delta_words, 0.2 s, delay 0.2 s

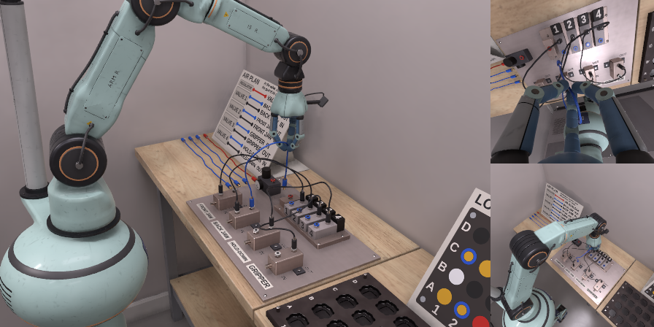R 103 514 1157, -2 100 -2, -34 -3 -94, 4, tips 0 -15 148, 7 4 146, -7 3 146. Camera 755, -1 44 90, 100 2 0

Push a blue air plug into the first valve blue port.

R right 16 down 42 near 3 tipnear 5 cw 1 tipleft 2 close 2t500501499i499500500m501500500
